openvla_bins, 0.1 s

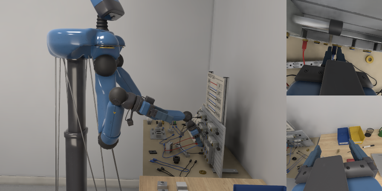R 100 87 1208, 91 38 18, 13 17 -98, 94. L 402 342 2028, 44 88 16, 0 17 -99, 19. Base. Camera 785, 3 -98 -17

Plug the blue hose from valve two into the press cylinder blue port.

128 128 128 128 128 128 255 125 120 127 128 128 128 50 128 128 128
